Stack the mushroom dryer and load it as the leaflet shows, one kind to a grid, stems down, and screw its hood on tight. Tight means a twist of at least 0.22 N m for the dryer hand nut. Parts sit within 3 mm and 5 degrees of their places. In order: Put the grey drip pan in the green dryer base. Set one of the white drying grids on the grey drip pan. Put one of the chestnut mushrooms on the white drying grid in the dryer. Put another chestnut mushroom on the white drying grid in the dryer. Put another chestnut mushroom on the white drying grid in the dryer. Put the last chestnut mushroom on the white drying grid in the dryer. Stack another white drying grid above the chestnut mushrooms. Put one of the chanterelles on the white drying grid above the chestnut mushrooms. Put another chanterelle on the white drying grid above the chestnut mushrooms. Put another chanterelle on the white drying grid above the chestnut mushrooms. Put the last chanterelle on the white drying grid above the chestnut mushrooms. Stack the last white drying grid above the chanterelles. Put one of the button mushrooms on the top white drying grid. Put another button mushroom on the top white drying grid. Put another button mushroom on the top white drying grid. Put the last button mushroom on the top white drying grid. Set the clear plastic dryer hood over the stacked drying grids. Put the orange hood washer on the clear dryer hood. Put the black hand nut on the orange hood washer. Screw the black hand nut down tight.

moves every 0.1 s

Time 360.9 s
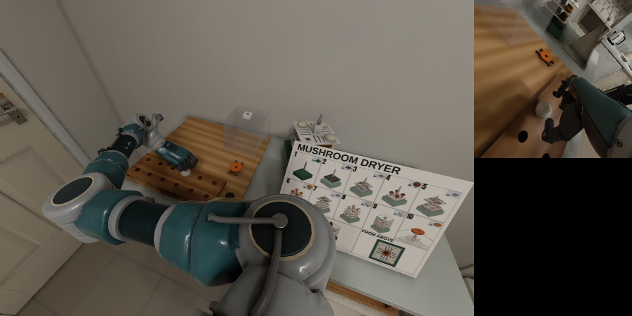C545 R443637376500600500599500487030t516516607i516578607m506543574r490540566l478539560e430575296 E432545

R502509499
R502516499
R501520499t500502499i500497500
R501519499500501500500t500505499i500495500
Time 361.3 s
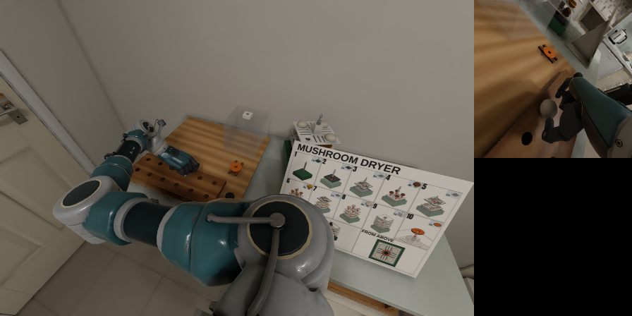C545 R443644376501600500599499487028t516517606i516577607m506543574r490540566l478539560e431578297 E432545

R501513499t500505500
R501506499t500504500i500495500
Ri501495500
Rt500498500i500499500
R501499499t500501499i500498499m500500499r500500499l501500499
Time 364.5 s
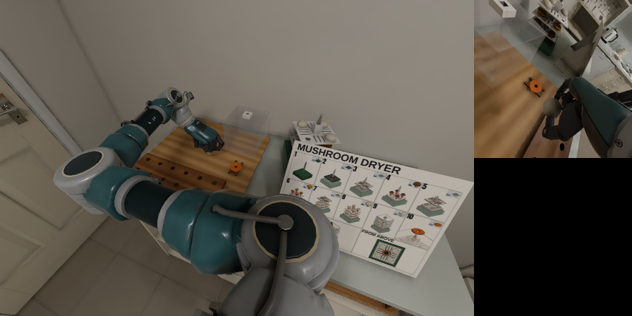C545 R472620384499600500597500476022t517521607i517572608m506544565r490542557l478541552e433568307 E432545

R555480505500504500500l500500501e511494523
R556480503500504500500m500500501e512491524
R556480501500503499500e513492524
R556481498500503499500r500500501e513492522
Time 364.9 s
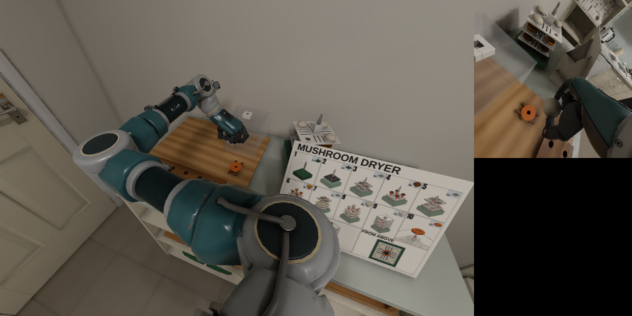C545 R494612386499600499596500471022t517521607i517572608m506544566r490542558l478541553e437564316 E432545

R556480497e515493523
R556480496501502500500e518491526
R556480496500502500500e519491525
R556483497500502500500e524491529
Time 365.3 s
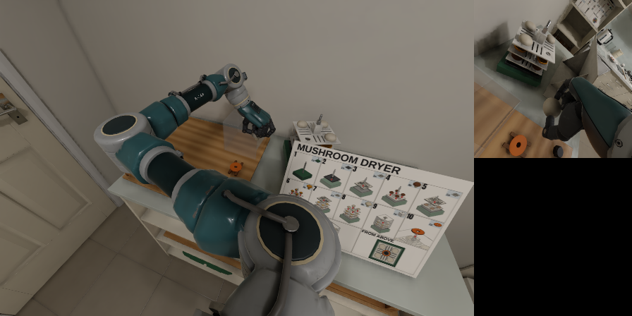C545 R516604385499600500595501468022t517521607i517572608m506544566r490542559l478541553e443560325 E432545

R557485500e527491530
R558489502e530493532
R558491505e535494531
R557495506e538495530
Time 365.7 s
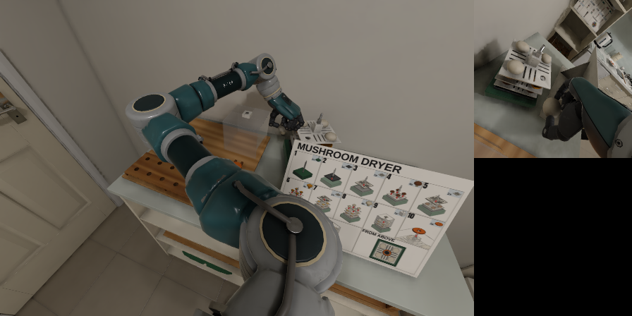C545 R540598387499600499594501467022t517521607i517571608m506544566r490542559l478541553e455556337 E432545

R555500505e538499527
R547502503e534501522
R534502501e526502515
R518501499e515502509
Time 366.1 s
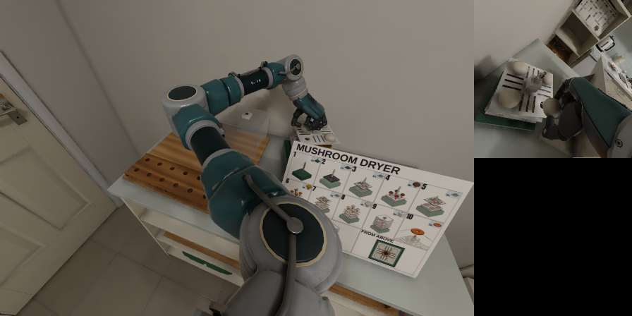C545 R558600389499600499594501467022t517521607i517571608m506544566r490542559l478541553e468556346 E432545

R507500498e506502503
Re503501502
hold
hold
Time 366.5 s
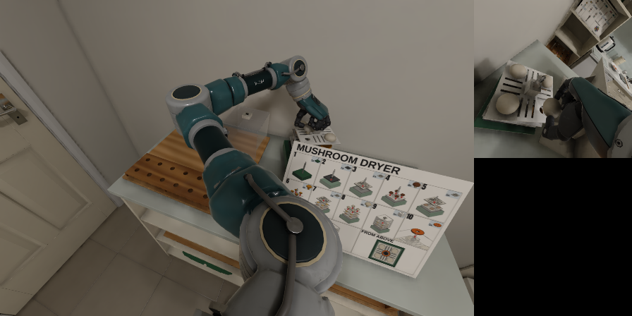C545 R560600389500600500594500467022t517521607i517571608m506544566r490542559l478541553e469556346 E432545

R502503498
R503508497
R503513496
R503516496
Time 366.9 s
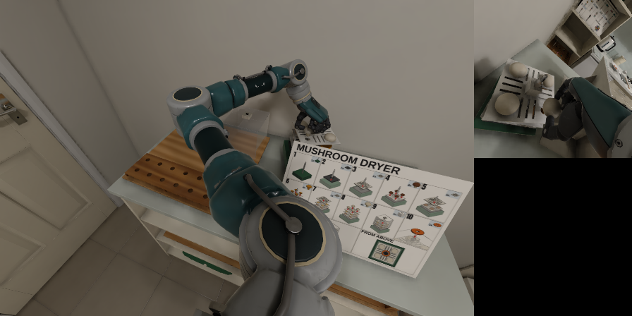C545 R561603388500600500594500467022t517521607i517571608m506544566r490542559l478541553e469557347 E432545

R503515497
R502513498
R501510499
R500507499
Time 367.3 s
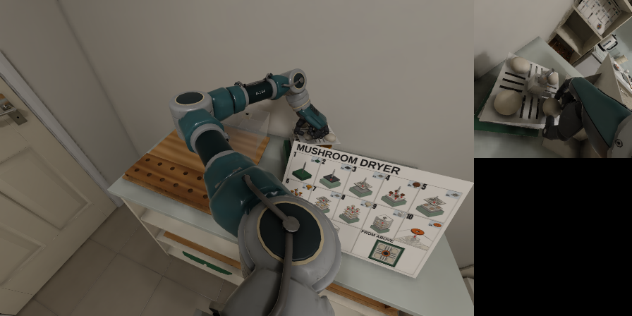C545 R562609388500600500594500467022t517521607i517571608m506544566r490542559l478541553e470560347 E432545

R500503498
hold
hold
hold
R499500499t500505498i501495498r499500499
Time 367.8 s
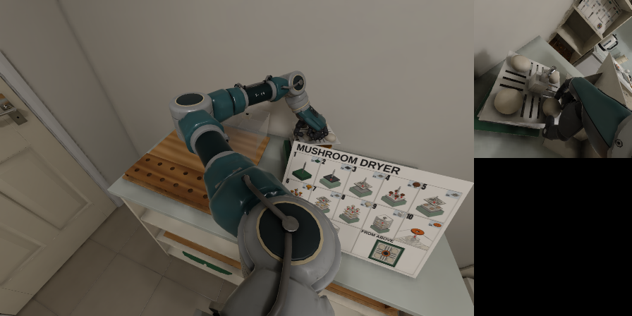C545 R562610388500600500594500467022t517521607i517571608m506544566r490542559l478541553e469560347 E432545

R497500500t500506498i501494498m500500498r499501498l500500499
R497499501m500501498
R497499502m500501498r500501498l500501498
Ri501493498
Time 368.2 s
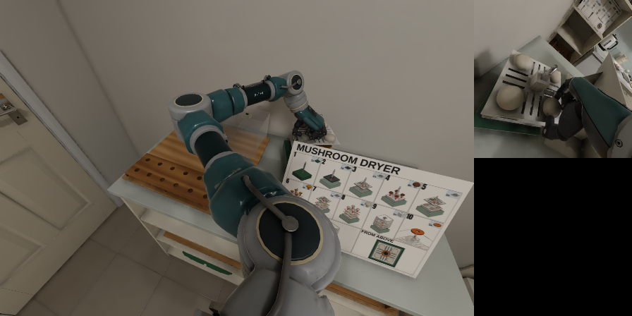C545 R560610389500600500594500467022t517521607i517572608m506545564r490543557l478541552e469561346 E432545

Rm500500499
R500499499
hold
R501499498
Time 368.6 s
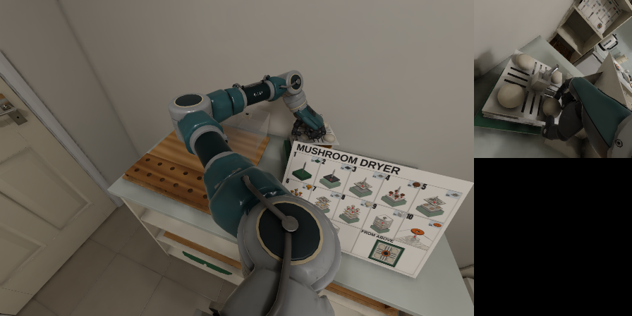C545 R560610389500600500594500467022t517521607i517571608m506545563r490543556l478542551e469561346 E432545

R502499496
hold
hold
hold
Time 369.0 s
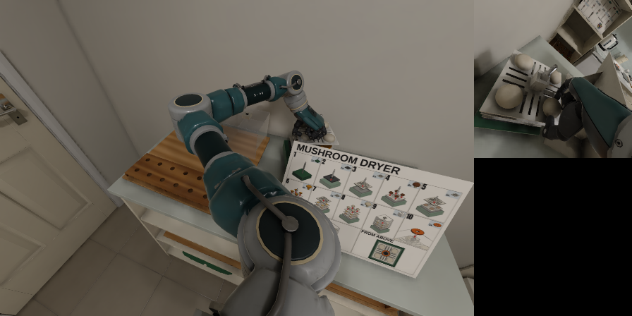C545 R560610389500600500594500467022t517521607i517571608m506545563r490543556l478542551e469561346 E432545

R501500499
Rt500505499i501495499
Rt500502500i500498500
R501500498t500499500i500501500
Rt500498500
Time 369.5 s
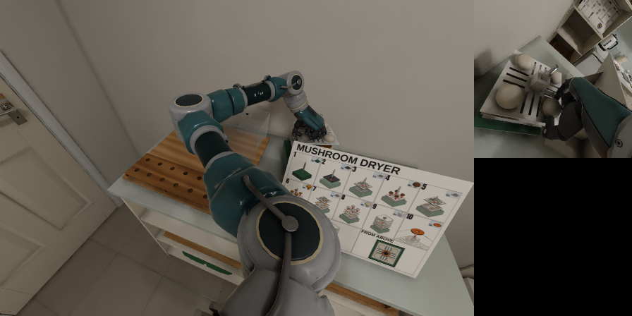C545 R561610389500600500594500467022t516521607i517572608m506545563r490543556l478542551e469561346 E432545

Rt500498500i500502500
Rt500497500i500503500
Rt499496500i499505499m500499502r500499502l500499501
Rm500499506r500497503l501498504
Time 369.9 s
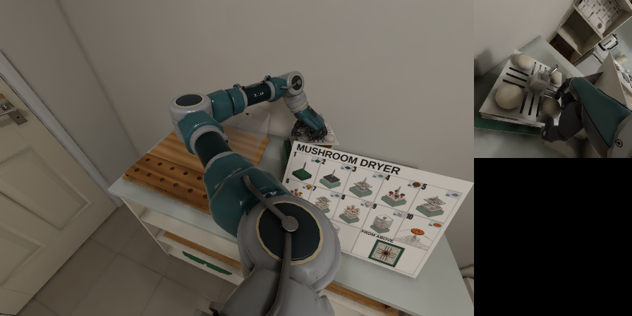C545 R561610389500600500594500467027t516518607i517575608m506545563r490543556l478542551e469561346 E432545

Rr500498506l501497504
Ri500501500m500500506r500499504l501499505
R500498498m500500505r500500503
R500495498m500500504r500500502l500500503e503496502
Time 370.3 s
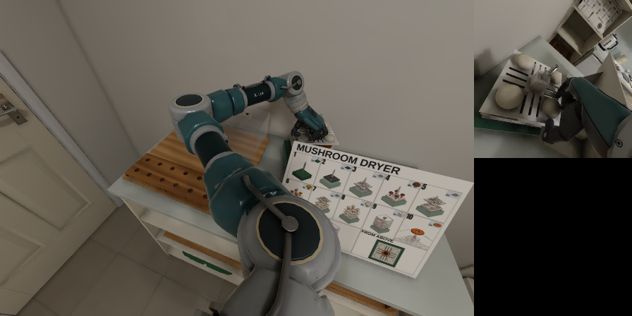C545 R561610389500600500594500467030t515516607i516578607m506544570r490540562l479539556e469561346 E432545

R500490499m500500503r500500502e503494502
R501483499r500500502l500500502e503491502
R501476498r500500502
R501474498r500500502
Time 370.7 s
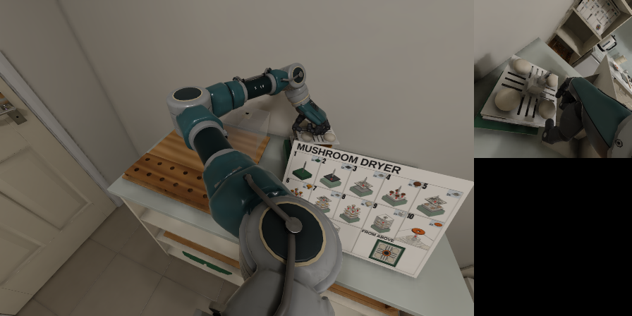C545 R561603389500600500594500467030t515516607i516578607m506544574r490540565l478539559e469556346 E432545

R500475498
R501485498
R501494498
R501499499
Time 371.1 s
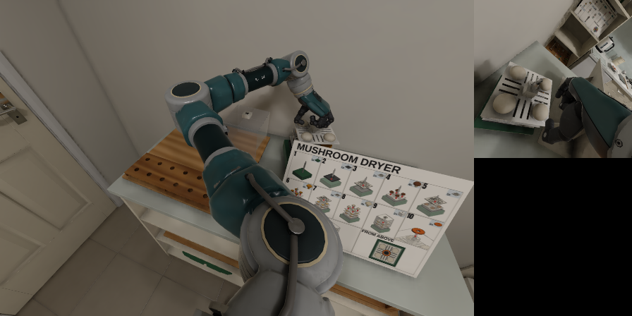C545 R561597389500600500594500467030t515516607i516578607m506544574r490540566l478539559e469554347 E432545

hold
hold
Rt501499504i500503506m500500504
Rt504492512i501512515m499502521
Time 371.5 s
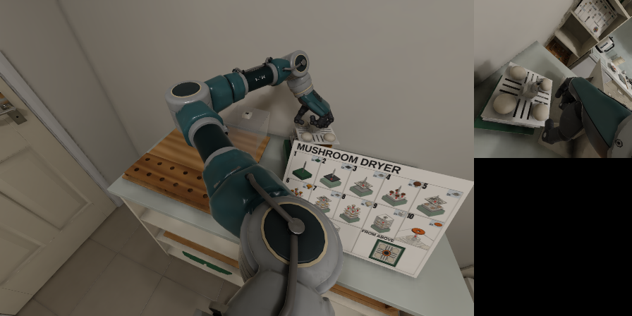C545 R561597389500600500594500467032t516515610i516581612m506543577r490540566l478539559e469554347 E432545

Rt500483516i503521516m499523542
Rt499477511i505521509m500555543
Rt498482504i506510503m501552527
Rt500490500i505504500m501535508
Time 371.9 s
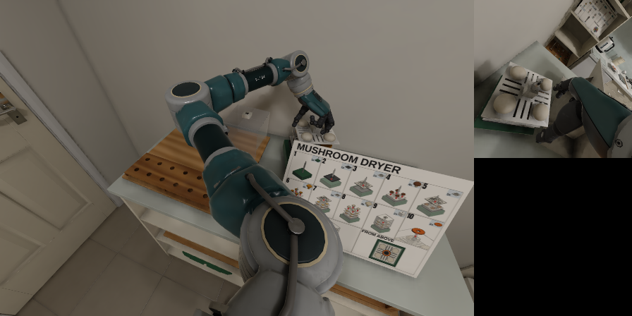C545 R561597389500600500594500467094t516490624i522604625m506595626r490540566l478539559e469554347 E432545

Rt499496499i503502499m501516500
hold
R499499499t499503501i500498500m500498499
R494498501t500509501i500493500m500490500
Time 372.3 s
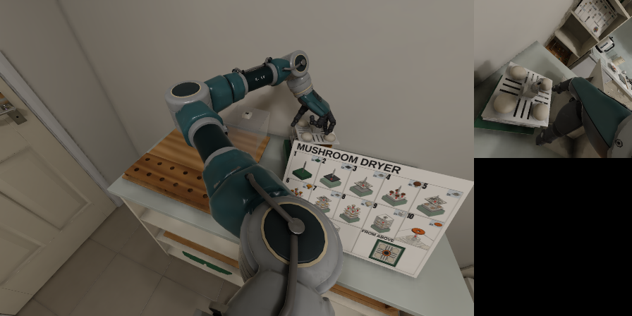C545 R560597389500600500594500467096t515490624i523600626m506602625r490540566l478539559e469554346 E432545

R485497505t500514501i500491500m500488500
R471496510t500513500m500488500
R458496514t499511500i500492499m500488500e483502490
R449498516500501500500t500511500i500491500m500488500e481503489
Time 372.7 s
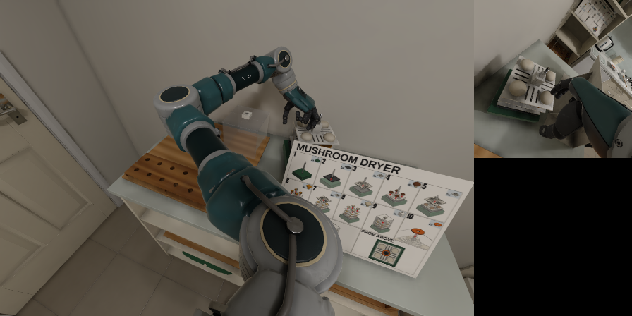C545 R547596394500600500594500467066t515506624i523588626m506586625r490540566l478539559e464556344 E432545

R446501516t500506500i500490500m500495500e482504488
R446506517500501500500t500504500i501496500m500496500e485505490
R448507519500501500500t500503500i500497500e491504494
R453505527500502500500t500504500i500500499m500497500l501500500e502503501
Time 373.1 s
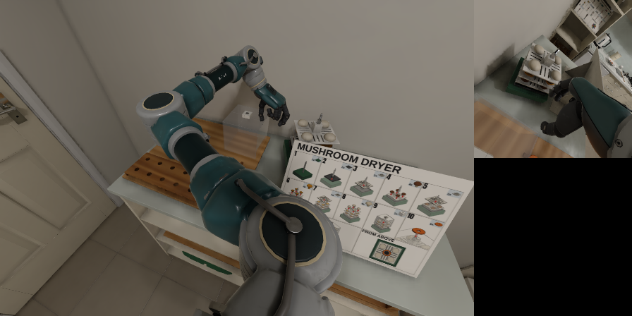C545 R525598402501600500594499465053t515513624i524581626m506581625r490540566l478539559e457556339 E432545

R458499535500502500500t500501500i500498500m500499500e515498511
R462496538501502501500i500499500
R464494534501502501500m500501500
R471494523501502501500
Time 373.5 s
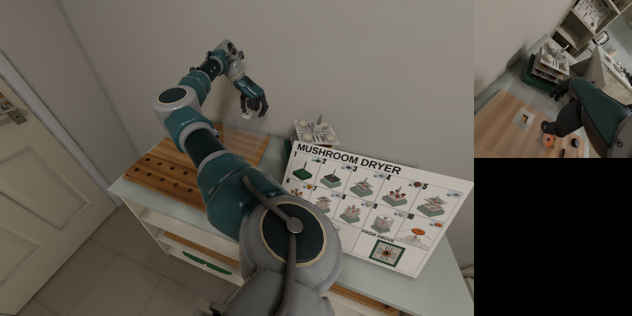C545 R509597416501600500593499463052t515513625i524580625m506580625r490540566l479539559e463556343 E432545

R480495512
R491497504
hold
R501499498
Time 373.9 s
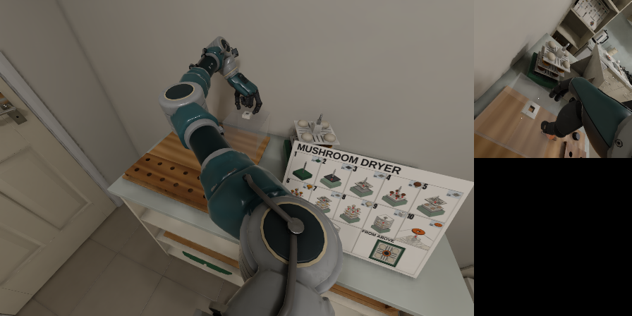C545 R505596419500600500592500462052t515513625i523580625m506581625r490540566l479539559e467554345 E432545

hold
R501499498500497500500
R501499498500483500500e485501491
R500499498500468500500
